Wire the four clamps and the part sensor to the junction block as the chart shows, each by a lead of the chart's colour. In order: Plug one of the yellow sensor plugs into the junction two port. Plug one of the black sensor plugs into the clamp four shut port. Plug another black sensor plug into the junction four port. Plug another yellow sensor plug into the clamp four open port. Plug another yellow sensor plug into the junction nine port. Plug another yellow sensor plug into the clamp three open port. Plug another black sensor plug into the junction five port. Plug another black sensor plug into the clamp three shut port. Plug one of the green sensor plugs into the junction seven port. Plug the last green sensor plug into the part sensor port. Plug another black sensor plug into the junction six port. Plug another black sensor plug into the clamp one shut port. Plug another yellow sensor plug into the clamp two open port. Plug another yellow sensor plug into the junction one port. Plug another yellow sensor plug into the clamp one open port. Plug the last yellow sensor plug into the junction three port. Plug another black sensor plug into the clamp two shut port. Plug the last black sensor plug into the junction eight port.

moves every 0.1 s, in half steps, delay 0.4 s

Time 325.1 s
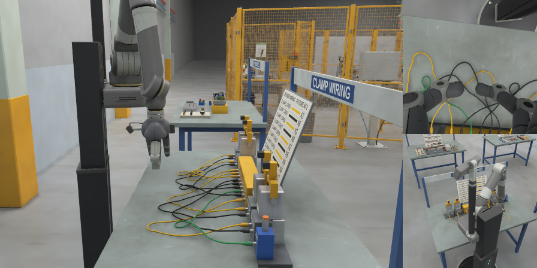C513 R460592568498600498495502600018t500478658i530624657m500519660r470624658e443434595

R602524478514500498500t500500501i500499500m500499500r500503497
R604526479514500498500i500505496m500503502r500504496e538560468
R604526479516500497500i500503497e539564470
R604524479515500495500i500503497r500505496
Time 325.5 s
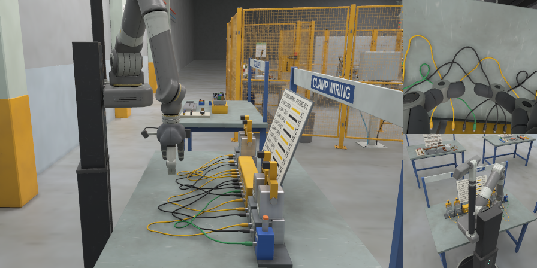C513 R479597564498600503495497600012t500481657i530623659m500516659r470621660e452443589

R602524478514500496500i500505496
R598526479510500498500i500505496r500503497
R593526484507500497500i500505496
R572524490i500504496
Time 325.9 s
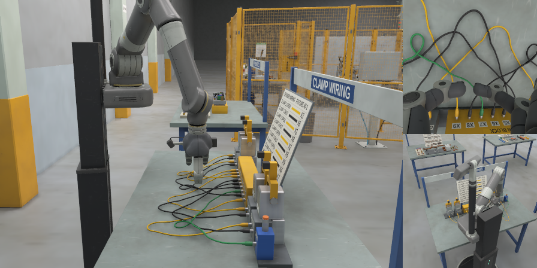C513 R502602559499599515496485599013t500481658i530619662m500517660r470621660e461458582

R545520493
R521510498i500503497
Ri500505496
hold
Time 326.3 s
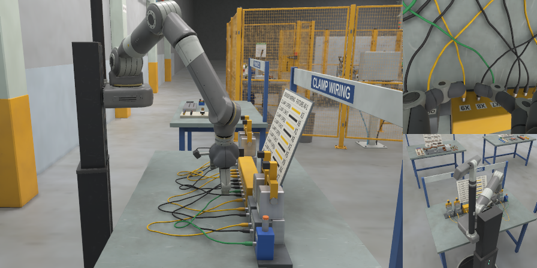C513 R523608555500597523495477597013t500481658i530622660m500517660r470625657e470473579

Ri500503497
R500502500
R501514502
R501530506
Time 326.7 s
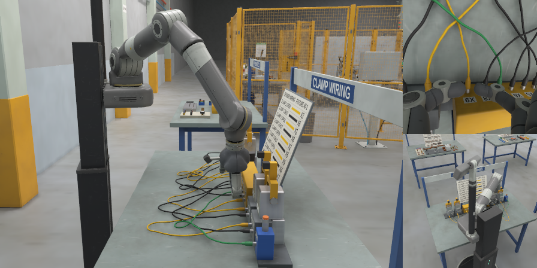C513 R527610554500597523495477597013t500481658i530623658m500517660r470625657e471475579

R500538509
R500536509
R499526507
R498518505
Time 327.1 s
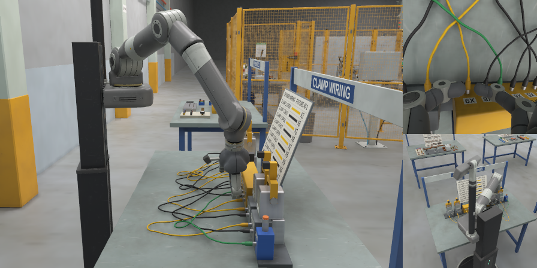C513 R527612555501597523495477597013t500481658i530625657m500517660r470625657e472477579

R499508503
hold
hold
Rt500504500m500496500
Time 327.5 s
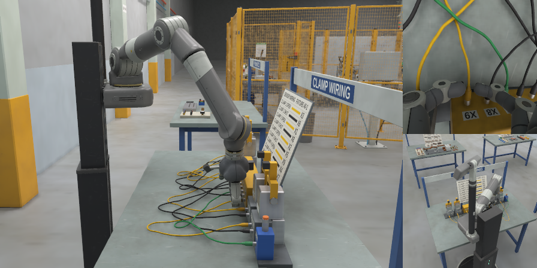C513 R527619556501597523495477597013t500481658i530625657m500517660r470625657e473481578

Rt500505500m500495500
Rt500505500m500495500
Rt500504500m500495500
Rt500504500m500495500
Rt500499500m500498500
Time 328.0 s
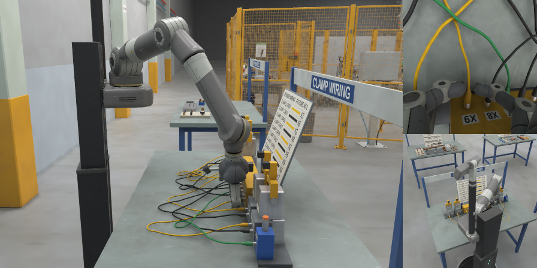C513 R527620556501597523495477597010t500482658i530625657m500515660r470625657e473482578

Rt500502498i500498502m500497498r500498502
Ri500493506m500496498r500493506
Ri500493506r500493506
Ri500492506r500492506
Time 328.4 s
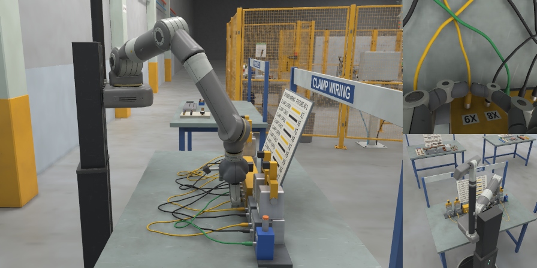C513 R527619556501597523495477597000t500486658i530625657m500510660r470625657e473481578

Ri500492506r500493505
Rt500503499i500493505m500495498r500493505
R501498502
R503494501500502500500i500499501r500498501
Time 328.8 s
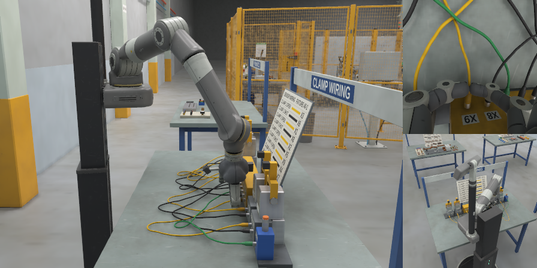C513 R527620556501597523495477597000t500487657i530618663m500509660r470617663e473482578

R505492502i500501499r500501499
R505492502r500502498
R507496501t500504498i500502498r500503498
R509498500
